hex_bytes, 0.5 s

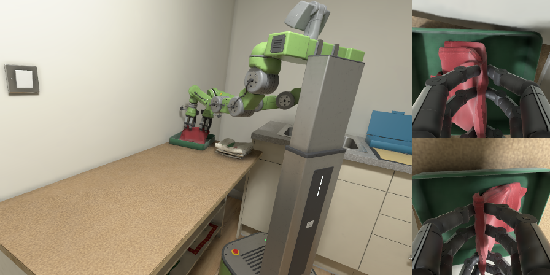R 23 371 1456, -14 98 -11, -32 -15 -94, 4, tips 17 -11 145, 18 9 144, -18 9 144, -18 -10 144. L -84 372 1491, -9 99 6, 31 -3 95, 3, tips 19 11 145, 18 -8 143, -18 -10 144, -18 10 144. Base. Camera 466, 3 28 96, 100 -10 0

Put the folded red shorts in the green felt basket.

8106DB8A083A7CE7FBFFF8008008008008008008008008008008008007E19028D37EA842803FFF800800800800800800800800800800800800800800800
